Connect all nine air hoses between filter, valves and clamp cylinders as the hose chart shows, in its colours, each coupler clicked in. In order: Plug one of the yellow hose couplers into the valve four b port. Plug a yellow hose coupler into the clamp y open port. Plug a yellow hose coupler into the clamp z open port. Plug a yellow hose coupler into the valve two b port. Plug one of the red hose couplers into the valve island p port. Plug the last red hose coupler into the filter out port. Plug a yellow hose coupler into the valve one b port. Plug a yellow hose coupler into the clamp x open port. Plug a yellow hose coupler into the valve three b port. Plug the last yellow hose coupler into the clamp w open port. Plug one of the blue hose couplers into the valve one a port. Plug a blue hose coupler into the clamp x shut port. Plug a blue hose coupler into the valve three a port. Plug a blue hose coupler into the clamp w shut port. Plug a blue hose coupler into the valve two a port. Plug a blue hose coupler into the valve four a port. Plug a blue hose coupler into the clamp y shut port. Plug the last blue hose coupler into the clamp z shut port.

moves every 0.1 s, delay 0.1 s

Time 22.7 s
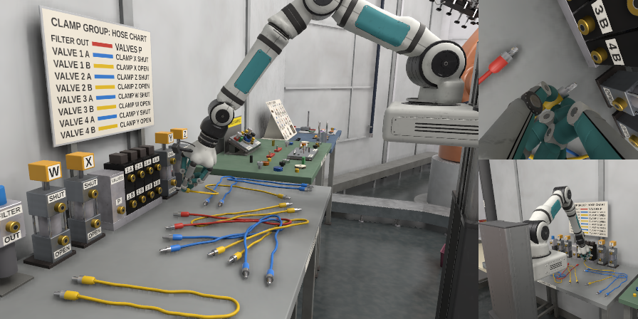C512 R457580520458590510523500597007t500485649i480507593m507508648r494507646l512504624e551448509

R490503504
R491502504
R494501503
R497500502
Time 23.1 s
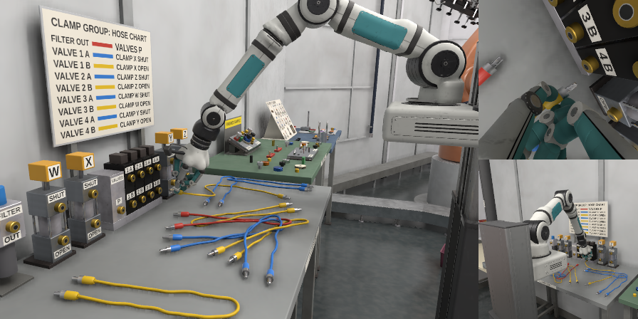C512 R452582522458590510523500597007t500485649i480507593m507508648r494507646l512504624e550452509

R499499501
hold
hold
R500499501498501500500
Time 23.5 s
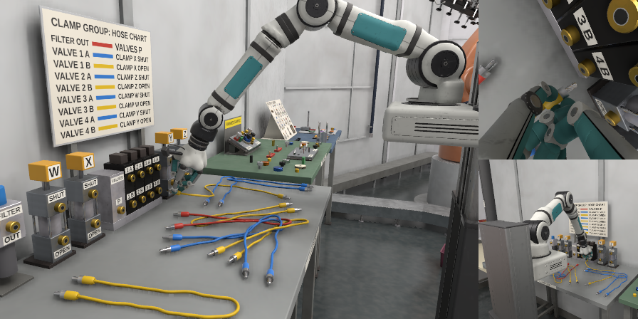C512 R451582522458590510523500597007t500486649i480507593m507508648r494507646l512504624e549452509

R499498501496501500500
R497498501493500499500
R496498501491500499500
R495498501490500499500
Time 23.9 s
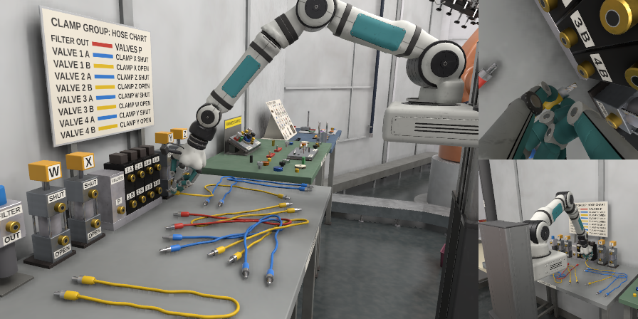C512 R450582522459591503524507597006t500486649i480507593m507508648r494507646l512504624e549454512

R495498501490500499500
R497498501492500499500
R498499500495500499500
R499498500497500500500
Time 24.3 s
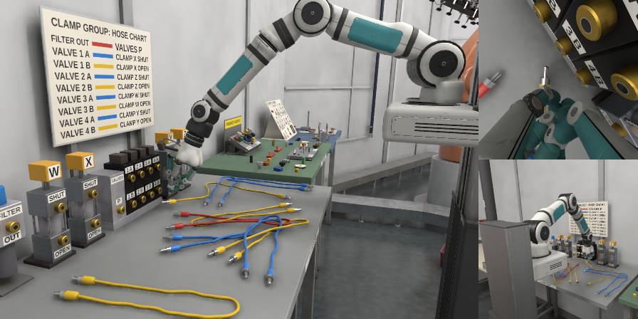C512 R447582522460591492524519595000t500490647i480507593m507508648r496501643l512504624e548457515

hold
hold
hold
hold
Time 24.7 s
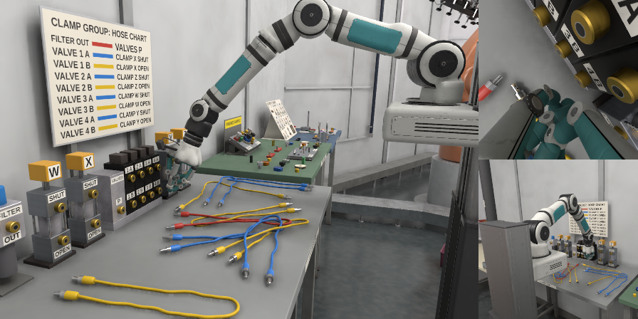C512 R447582522460591490524521595000t500490647i480507593m507508648r496501643l512504624e548457515

hold
hold
R502498501
hold
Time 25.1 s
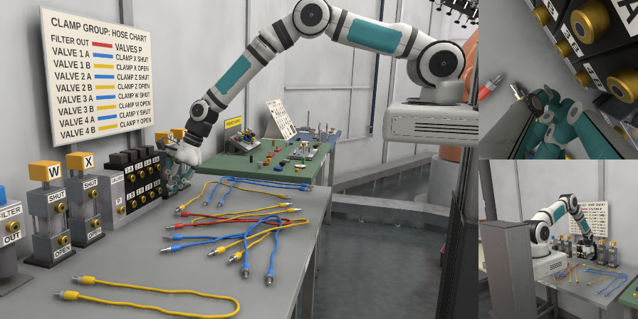C512 R447581522460591490524521595000t500490647i480507593m507508648r496501643l512504624e548457516

hold
hold
hold
hold
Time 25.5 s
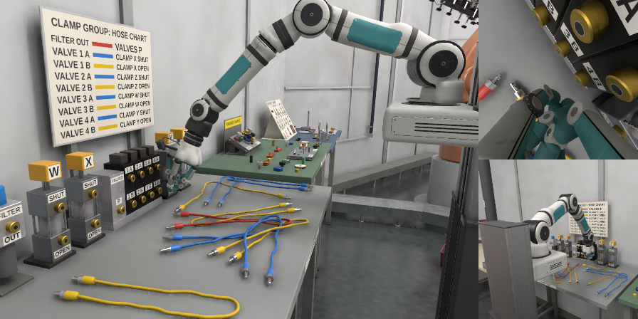C512 R447581522460591490524521595000t500490647i480507593m507508648r496501643l512504624e548457516

Rm500501500r502500500
Rt500485504m504507501r497508501
Rm504507501r497508501
Rt500485504m504507501r497508501
Rt500485503m504505500r496508501
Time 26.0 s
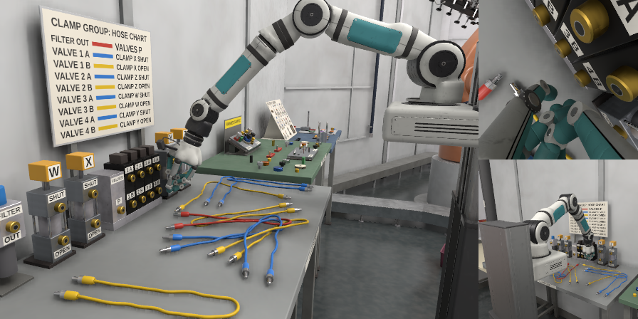C512 R447581522460591490524521595016t500478651i480507593m510513649r494507644l512504624e548457516

Rt500485502m502503499r495508502
Rt500486501m501501498r494509502
Rr495507502
Rt500499499m500500499
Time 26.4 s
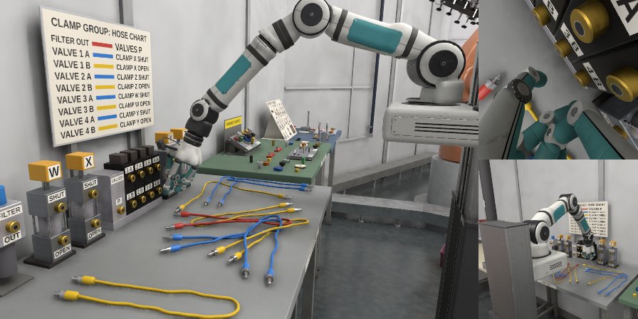C512 R447581522460591490524521595036t500462654i480507593m512516647r488516646l512504624e548457516

Rt500508496
Rt500513494r499501500
hold
Rt500506497
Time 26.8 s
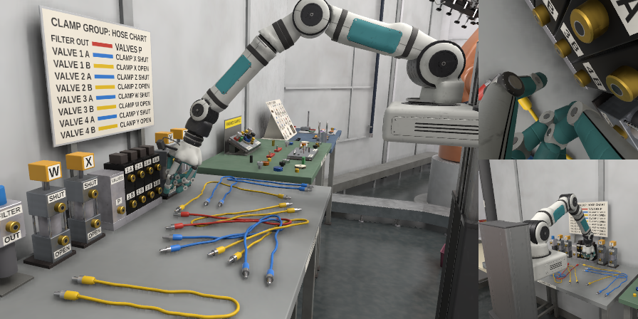C512 R447581522460591490524521595033t500470649i480507593m512516647r486519647l512504624e548457516

hold
R502498500501498501500
R503498500503496501500
R504497499505493501500
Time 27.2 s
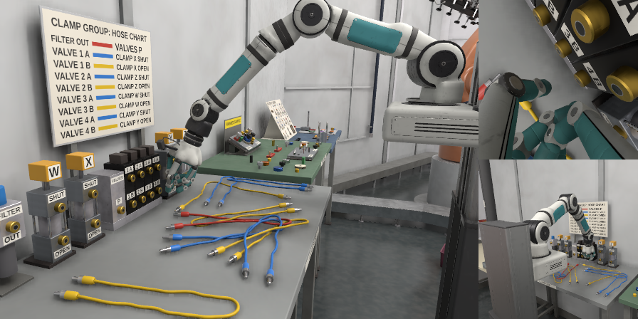C512 R447581522460591491522519596031t500473647i480507593m512516647r486520646l512504624e549456515

R506497498507490502500
R507497498508488503500
R507497498509487503500
R506496499509486503500
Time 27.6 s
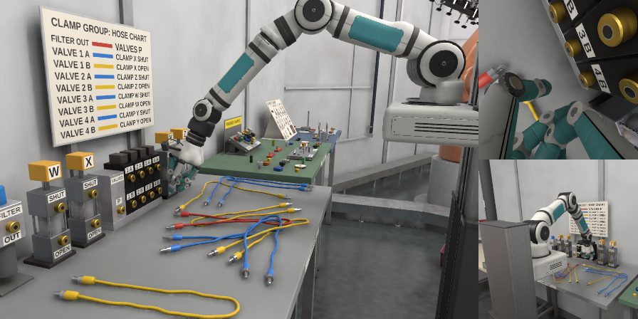C512 R449581521459591494508511599031t500474647i480507593m512516647r486520646l512504624e549454514

R507497499509486503500
R507497499509487503500
R507497498509487503500
R507498499508487503500
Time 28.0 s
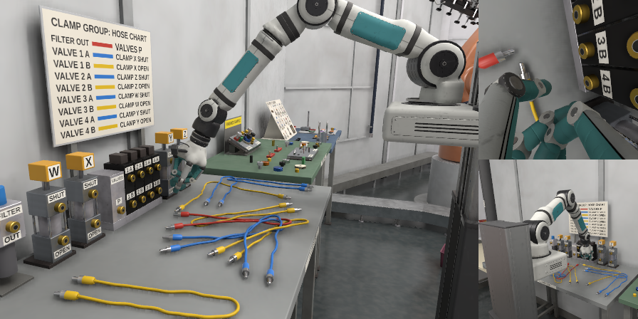C512 R452579521455589498485495599031t500474647i480507593m512516647r486520646l512504624e551450512

R506498499506487502500
R505498500504487502500
R505500501502486502500
R504501502500486502500
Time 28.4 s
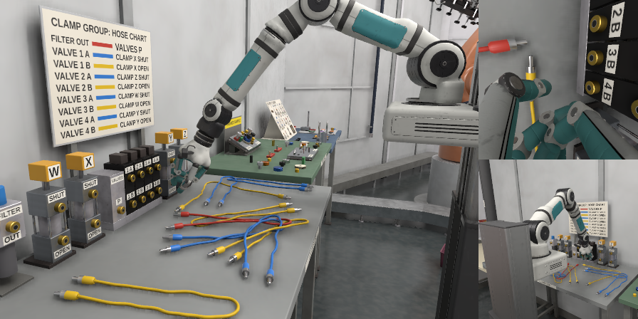C512 R454579520453588496466486593031t500474647i480507593m512516647r486520646l512504624e552449513

R503501502499485502500
R503501502499483501500
R503501502499483502500
R503501502499483502500
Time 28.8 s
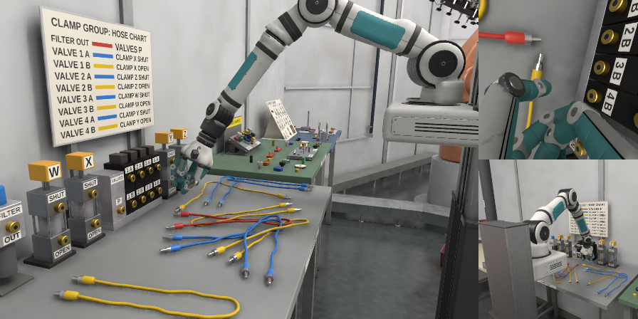C512 R454580520453587484445486582031t500474647i480507593m512516647r486520646l512504624e552450518

R504502502499484501500
R503502502498484501500
R503501501498483502500
R504501502499483502500
